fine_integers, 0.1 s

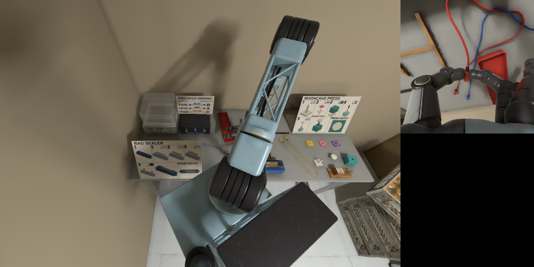R 361 -412 80, 10 -4 -99, 74 67 5, 6, tips 0 -16 157, 30 122 159, 0 13 159, -30 121 160. Base. Head -32 57. Camera -1 166 1094, 46 -28 -84, -52 -85 0
36062,-41230,8043,12369,27663,45,597,0,-1628,15713,3034,12176,15900,0,1299,15923,-3034,12104,16023,0,0,0,-5514,9999

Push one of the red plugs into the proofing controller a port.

36957,-38723,8167,11655,27959,98,0,0,-763,15229,3034,12184,15890,0,-83,15128,-3034,12096,16031,2,0,-2,-5509,10000
